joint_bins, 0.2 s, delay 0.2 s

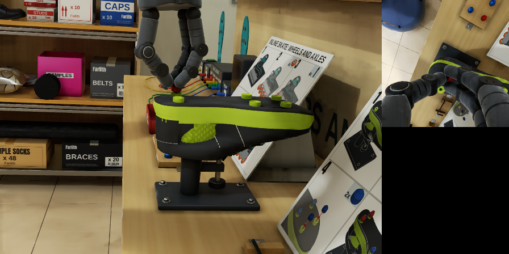R joints 147 32 -106 119 -85 45 149, 558 -124 221, 8 -6 -100, 92 38 5, 0, tips 0 -10 176, 15 7 177, -15 8 177. Torso joints 326. Base. Camera 473 -968 359, 14 96 -26, 99 -13 7

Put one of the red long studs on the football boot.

128 128 128 128 128 128 128 12 128 128 128 128 130 129 128 129 129 128 128 128 128
